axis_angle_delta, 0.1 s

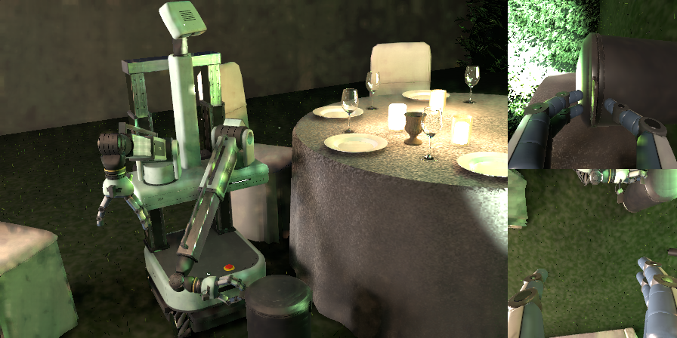R 618 -437 789, 0 0 -100, 58 81 0, 126, tips 0 -75 146, 12 74 147, -12 74 147. L 528 -39 357, 59 80 -10, -5 -8 -100, 29, tips 0 26 145, 12 -21 147, -12 -21 146. Camera 1989 -645 1430, -85 40 -35, 44 90 -5

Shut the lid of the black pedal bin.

right position: 0.0 0.0 0.0
left position: 0.0 0.0 0.0; rotation: -0.23 0.54 0.81 0.1; gripper: 3.5; thumb: 0.0 0.2 0.0; index: 0.0 -0.4 0.0; middle: 0.0 -0.5 0.0
